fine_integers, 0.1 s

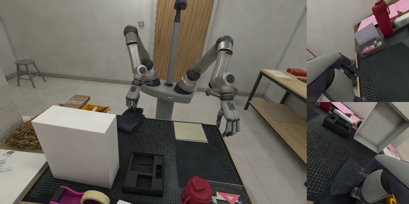R 523 -57 90, 0 0 -100, 100 3 0, 0, tips 17 41 137, 23 59 139, 5 58 140, -12 52 134. L 571 477 161, 1 0 -100, -83 -56 -1, 50, tips 17 -18 137, 25 -84 138, 5 -85 138, -15 -86 134. Camera 1281 368 654, -81 -31 -50, -40 91 7
52267,-5688,9002,-21874,-22535,10,32,1688,4132,13735,2304,5873,13880,550,5754,13973,-1189,5247,13369,57123,47709,16126,-27743,14709,-180,4994,1666,-1820,13664,2549,-8429,13760,550,-8499,13821,-1489,-8567,13396

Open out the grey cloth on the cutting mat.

52874,-5314,10503,-21834,-22889,157,0,2171,8041,11793,2098,3512,12737,550,4135,13054,-1237,5320,13364,57130,47714,16126,-27744,14708,-180,4987,1681,-1783,13668,2523,-8455,13762,550,-8416,13750,-1532,-8541,13394
